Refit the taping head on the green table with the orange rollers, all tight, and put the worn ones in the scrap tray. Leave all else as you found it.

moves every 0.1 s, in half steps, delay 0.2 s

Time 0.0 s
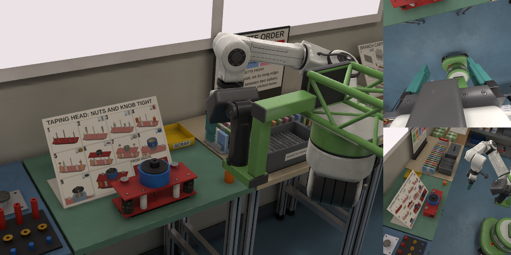C526 R524643525500600500585500552094e600603550

hold
R500496500
R500488500e500488500
R500474500e500474500
R500462500e500462500
R500454500e500456500
R500444500e499450498
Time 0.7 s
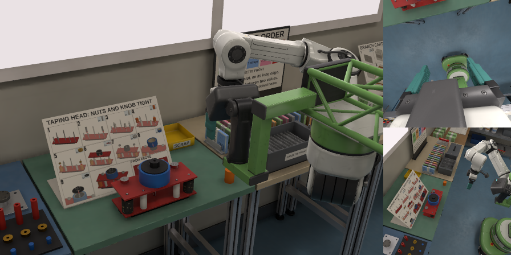C526 R524639525500600500585500552094e600598550

R501448498e501454498
R501456498e500458500
R500458500e500458500
R500460500e500460500
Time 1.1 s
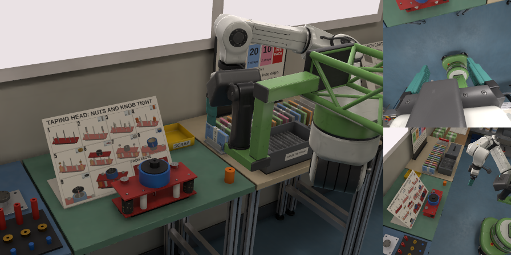C526 R524629525500600500585500552094e600589549

R500462500e500462500
R500460500e500462500
R500460500e500462500
R501462498e500462500
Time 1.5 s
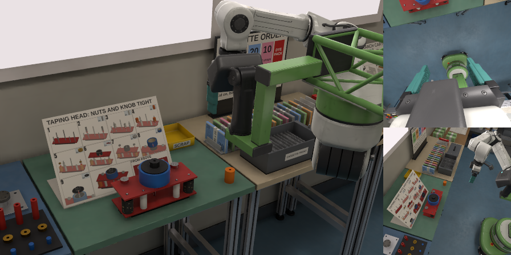C526 R524620526500600500585500552094e600580549

R501464498e499462502
R500460500e499460502
R500458500e500458500
R500458500e500458500
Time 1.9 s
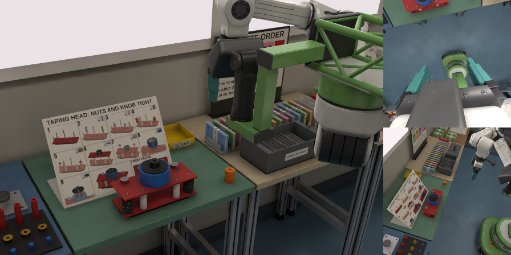C526 R524612525500600500585500552094e600572550

R500458500e500458500
R500458500e500458500
R500464500e502462501
R501476498e501470502
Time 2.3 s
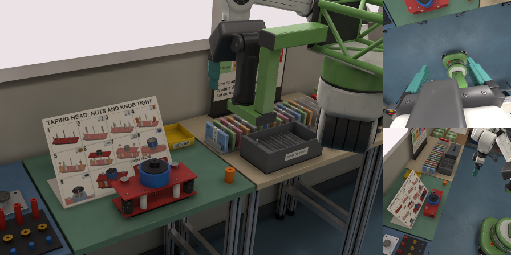C526 R524603525500600500585500552094e600563550

R502488499
R500496500
hold
R500498500
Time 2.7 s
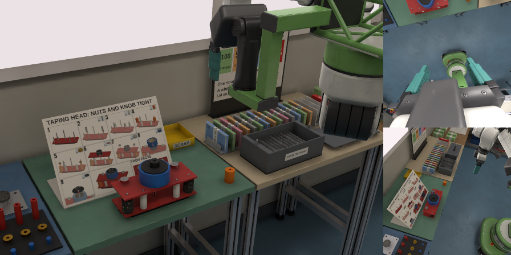C526 R524599525500600500585500552094e600559550

hold
hold
hold
B503499500
B507498500
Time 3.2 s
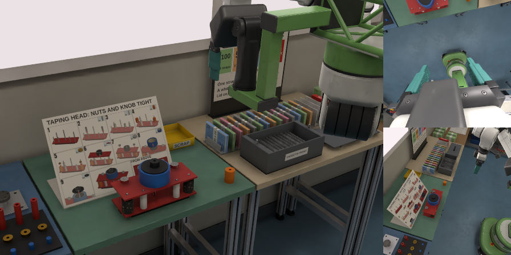C526 R524599525500600500585500552094e600559550

B511498500
B514497500
B518496500
B522495500
